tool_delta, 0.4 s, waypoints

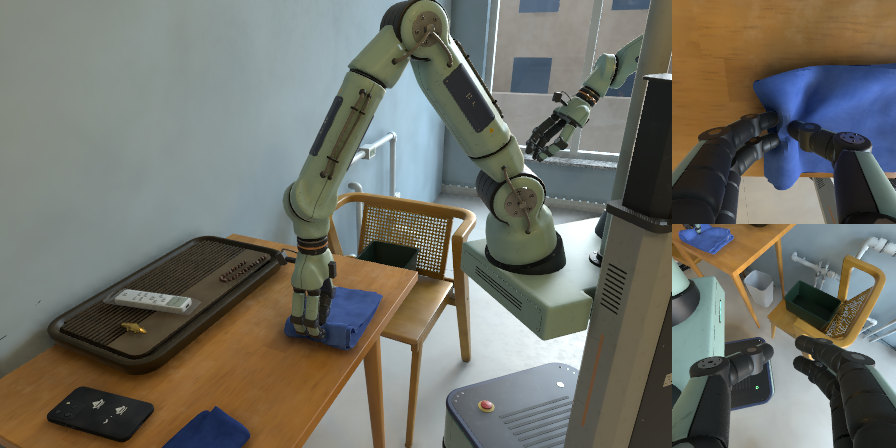R 573 410 1383, -62 78 -7, -7 3 100, 26, tips 0 -25 176, 15 23 178, -15 24 178. L -61 605 850, 0 100 0, 39 0 92, 10, tips 0 16 174, 15 -16 176, -15 -17 176. Camera 1384, -1 41 91, 100 4 0

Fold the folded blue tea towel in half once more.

R500500500500500500501t500500500i500500500m500500500 L499501498500500500490t500495499i500505499m500504499
